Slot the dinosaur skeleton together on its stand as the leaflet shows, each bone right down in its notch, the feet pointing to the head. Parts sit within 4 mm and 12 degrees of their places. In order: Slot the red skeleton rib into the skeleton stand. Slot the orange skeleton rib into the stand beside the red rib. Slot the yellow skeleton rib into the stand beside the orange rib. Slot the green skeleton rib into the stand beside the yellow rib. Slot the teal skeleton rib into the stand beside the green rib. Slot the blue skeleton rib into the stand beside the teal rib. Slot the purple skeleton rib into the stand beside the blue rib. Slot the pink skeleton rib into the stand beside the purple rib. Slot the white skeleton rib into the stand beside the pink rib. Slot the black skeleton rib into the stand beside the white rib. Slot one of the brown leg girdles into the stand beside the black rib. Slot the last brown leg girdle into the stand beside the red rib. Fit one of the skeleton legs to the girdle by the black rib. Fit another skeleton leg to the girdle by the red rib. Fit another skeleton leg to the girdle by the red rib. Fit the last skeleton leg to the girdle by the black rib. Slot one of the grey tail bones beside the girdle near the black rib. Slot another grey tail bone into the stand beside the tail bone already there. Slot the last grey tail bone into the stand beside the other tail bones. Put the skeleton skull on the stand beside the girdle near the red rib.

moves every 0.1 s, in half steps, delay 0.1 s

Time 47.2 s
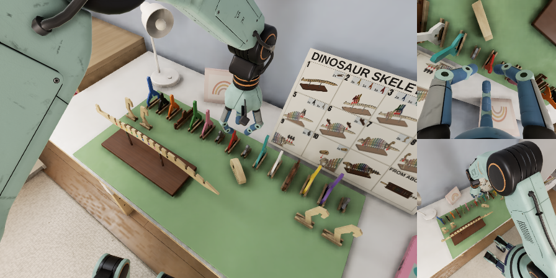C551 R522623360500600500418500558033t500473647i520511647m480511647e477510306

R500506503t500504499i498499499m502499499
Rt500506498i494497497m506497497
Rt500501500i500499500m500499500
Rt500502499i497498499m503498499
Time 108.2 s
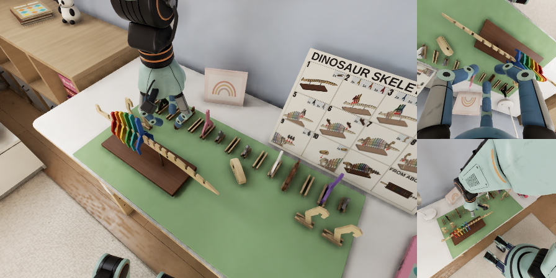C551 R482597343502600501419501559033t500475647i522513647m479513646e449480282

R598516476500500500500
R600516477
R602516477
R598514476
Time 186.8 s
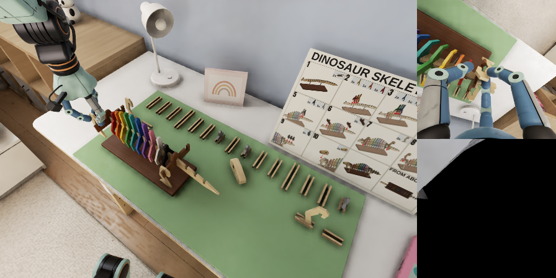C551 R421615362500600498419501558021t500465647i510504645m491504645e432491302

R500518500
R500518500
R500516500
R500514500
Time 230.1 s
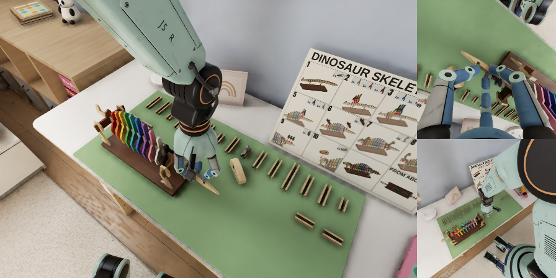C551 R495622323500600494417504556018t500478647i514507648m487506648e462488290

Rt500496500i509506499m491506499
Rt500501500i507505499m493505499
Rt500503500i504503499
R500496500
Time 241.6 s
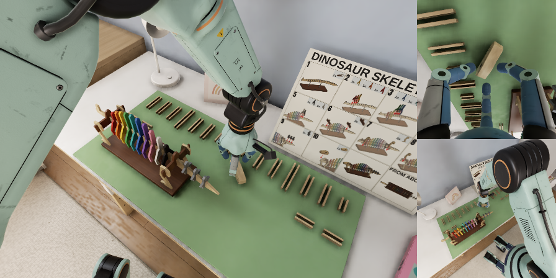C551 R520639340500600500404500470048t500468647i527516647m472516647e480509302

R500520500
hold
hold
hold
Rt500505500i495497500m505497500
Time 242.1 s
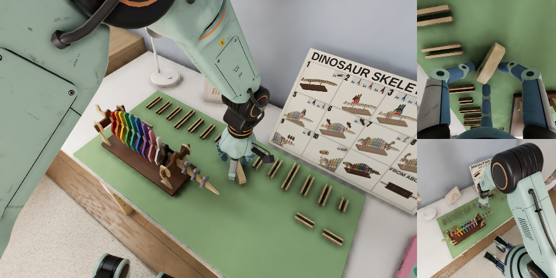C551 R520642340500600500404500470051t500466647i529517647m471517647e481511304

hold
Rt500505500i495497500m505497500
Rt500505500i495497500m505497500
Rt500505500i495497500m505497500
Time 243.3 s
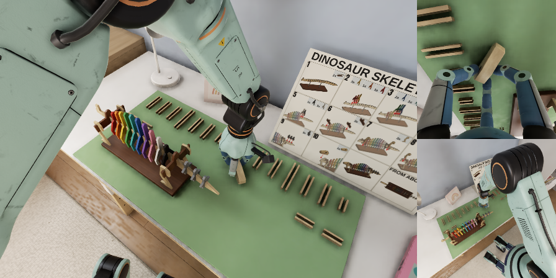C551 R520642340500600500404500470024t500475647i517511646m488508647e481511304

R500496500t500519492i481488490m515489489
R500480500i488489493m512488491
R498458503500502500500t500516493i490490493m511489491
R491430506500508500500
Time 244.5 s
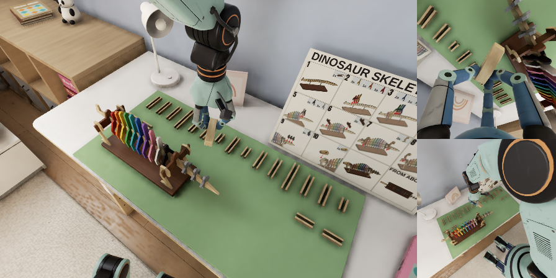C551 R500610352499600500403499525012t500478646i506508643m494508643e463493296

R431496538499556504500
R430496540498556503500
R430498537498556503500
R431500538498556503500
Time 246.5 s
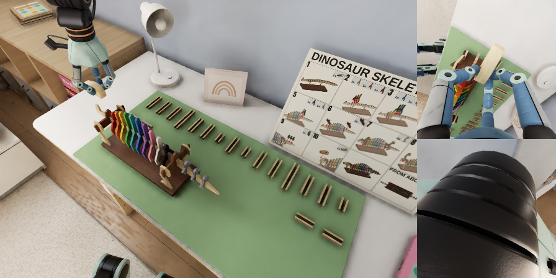C551 R422607382490599500558506581012t500478646i506508643m494508643e435498309

R488514486
R497510498
hold
hold
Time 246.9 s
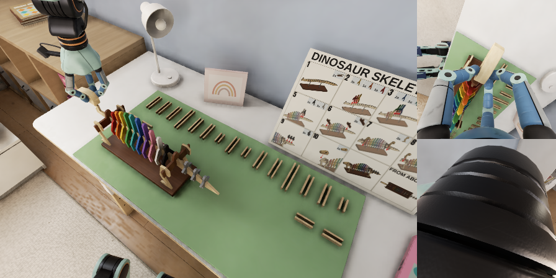C551 R419609378490599500558506581012t500478646i506508643m494508643e433496308

hold
hold
R500506500496500495500
R500510500493500492500
R499510502496500495500
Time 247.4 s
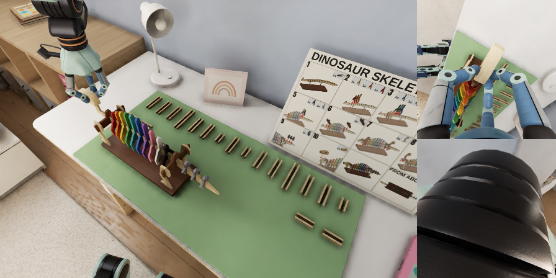C551 R419609378491600499558506581012t500478646i506508643m494508643e433497308

R500508500
R501506498
R500504500
R502504501
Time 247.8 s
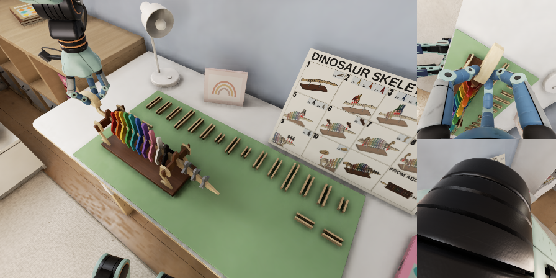C551 R419611378493600497558506581012t500478646i506508643m494508643e432498310

hold
R502502504
hold
R502504504
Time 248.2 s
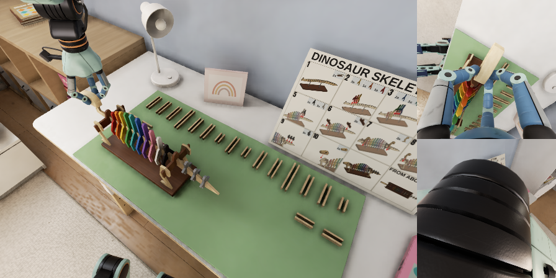C551 R420611379493600497558506581012t500478646i506508643m494508643e432499310

hold
R502500504
hold
hold
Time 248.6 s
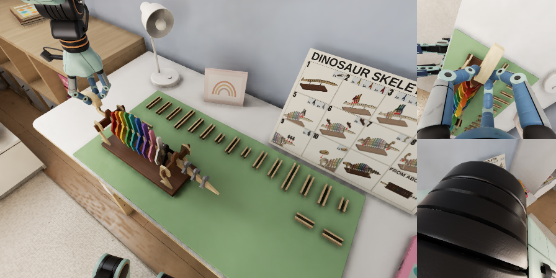C551 R420612379493600497558507581012t500478646i506508643m494508643e432499310

R500502500
R498504499
R500504497
hold
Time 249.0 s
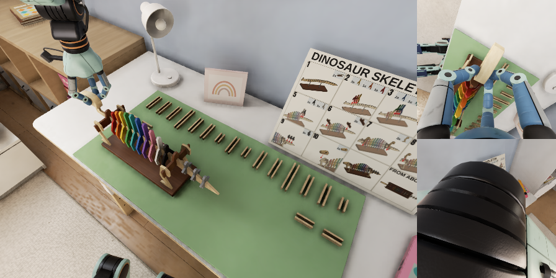C551 R420612379493600497558506581012t500478646i506508643m494508643e432499311

hold
R500500500
hold
hold
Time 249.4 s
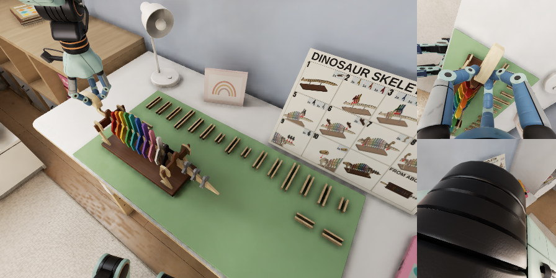C551 R420612379493600497558506581012t500478646i506508643m494508643e432499310

R500508500
R500518500
R502520501
R503516500
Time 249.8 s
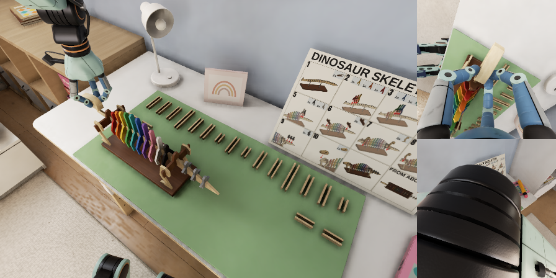C551 R419614379493600497558506581012t500478646i506508643m494508643e432500311

hold
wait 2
R500502500t500514494i494493495m508492494
Rt500503497i505499500m495499499
Rt500491500i519507503m481508503
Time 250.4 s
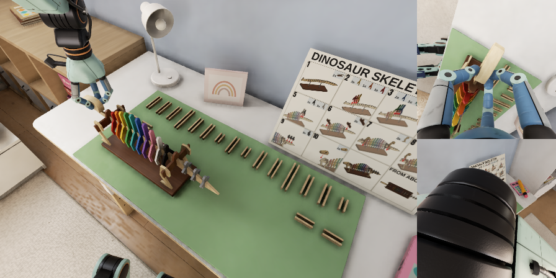C551 R420616379493600497558506581012t500478646i507508643m494508643e432501312

Rt500487500i524510504m476510503
Rt500487501i522509503m477509503
Rt500494500i511505501m488504501
Ri504501500m496501500
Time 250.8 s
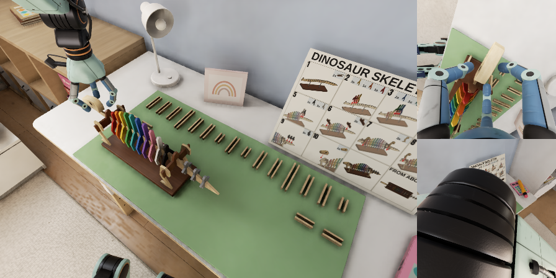C551 R420617379493600497558506581053t500464646i530517646m471517646e432501312

hold
R500492500i499500500
R501476498
R500454500
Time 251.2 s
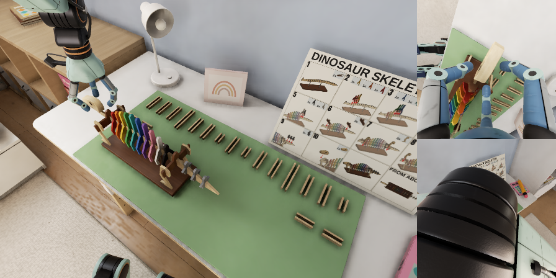C551 R420615379493600497558506581056t500464646i531518646m469518646e432501312

R499432502
R492416511
R479410522
R463418530
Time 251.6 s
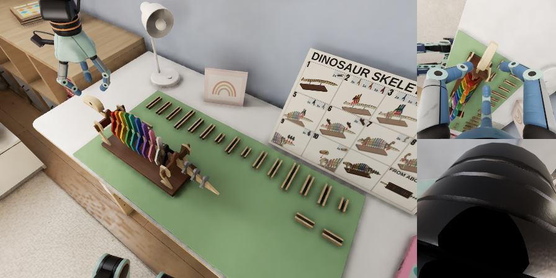C551 R418599380493600497558506581055t500464646i531518646m469518646e432496307

R447432538
R445452536
R457468530
R474482518
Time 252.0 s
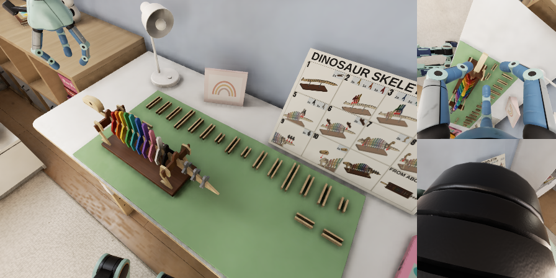C551 R409587387493600497558506581055t500464646i531518646m469518646e428496308

R490492507
hold
hold
hold
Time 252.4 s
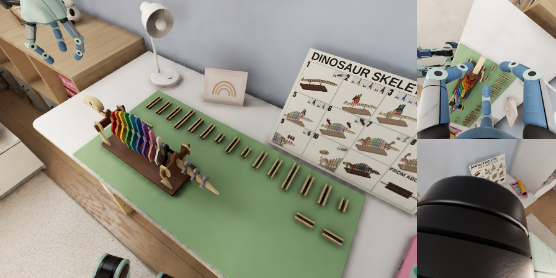C551 R406584389493600497558506581055t500464646i531518646m469518646e427498309

R500500500
hold
hold
hold
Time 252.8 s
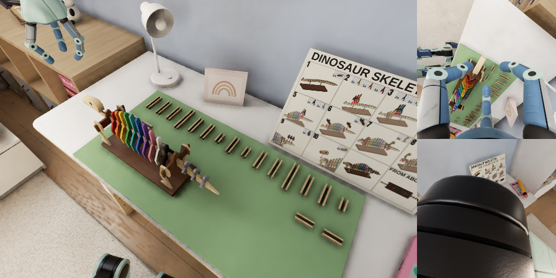C551 R406584389493600497558506581055t500464646i531518646m469518646e427498309

hold
hold
hold
hold
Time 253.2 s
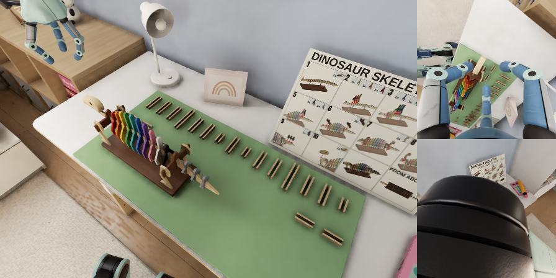C551 R406584389493600497558506581055t500464646i531518646m469518646e427498309

done
